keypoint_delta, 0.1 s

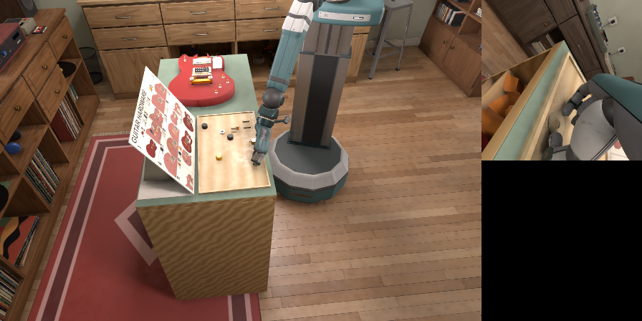R 31 863 837, -36 93 3, -8 0 -100, 17, tips 17 23 107, 17 68 108, 7 44 71. Base. Camera 1728, -2 72 69, 100 2 0

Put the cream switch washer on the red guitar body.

R500501500499499495500499504t500501499i500496499m500500496
